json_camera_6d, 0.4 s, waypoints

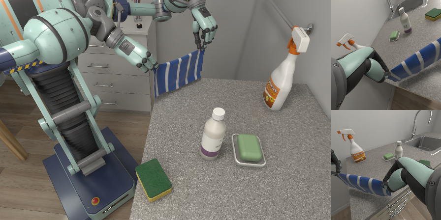R -36 -148 697, 50 31 81, 59 55 -58, 0, tips 16 40 123, 17 54 124, 7 45 62, -10 43 56. L 135 -237 786, 1 72 69, -59 -55 59, 0, tips 17 -40 122, 17 -54 124, 6 -45 62, -10 -43 56. Camera 531, 0 -72 -70
{"right": {"position": [-0.036, -0.148, 0.697], "rotation": [0.631, -0.771, -0.092, 0.593, 0.555, -0.584], "gripper": 0.000, "thumb": [0.016, 0.040, 0.123], "index": [0.017, 0.054, 0.124], "middle": [0.007, 0.045, 0.062], "ring": [-0.010, 0.043, 0.056]}, "left": {"position": [0.135, -0.237, 0.786], "rotation": [-0.808, 0.414, -0.418, -0.588, -0.555, 0.588], "gripper": 0.000, "thumb": [0.017, -0.040, 0.122], "index": [0.017, -0.054, 0.124], "middle": [0.006, -0.045, 0.062], "ring": [-0.010, -0.043, 0.056]}}

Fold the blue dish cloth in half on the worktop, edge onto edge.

{"right": {"position": [-0.031, -0.144, 0.683], "rotation": [0.642, -0.760, -0.103, 0.573, 0.565, -0.593], "gripper": 0.000, "thumb": [0.017, 0.053, 0.118], "index": [0.019, 0.043, 0.120], "middle": [0.007, 0.045, 0.063], "ring": [-0.010, 0.042, 0.056]}, "left": {"position": [0.142, -0.228, 0.769], "rotation": [-0.826, 0.398, -0.400, -0.564, -0.568, 0.600], "gripper": 0.000, "thumb": [0.017, -0.050, 0.118], "index": [0.018, -0.044, 0.119], "middle": [0.006, -0.045, 0.062], "ring": [-0.010, -0.043, 0.056]}}
